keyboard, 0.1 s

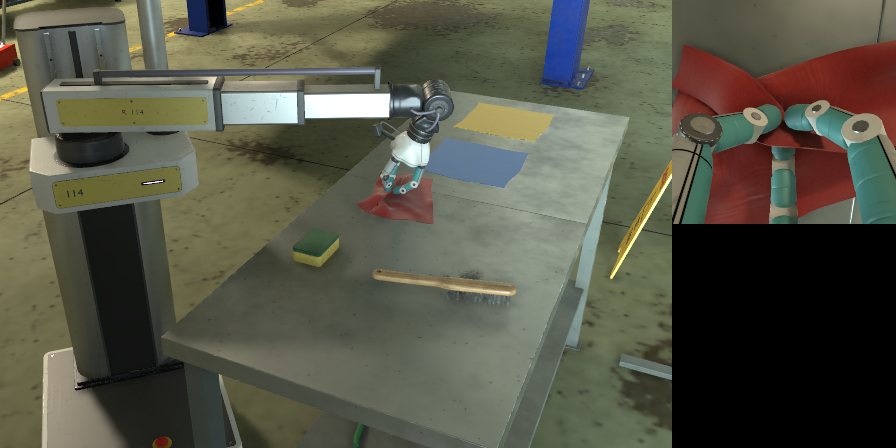R 131 760 1560, -35 92 17, 75 17 63, 5, tips 0 -11 145, 9 4 144, -9 5 144. Camera 792, 0 48 88, 100 0 0

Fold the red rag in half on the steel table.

> a5 s1 k1 q3 x5
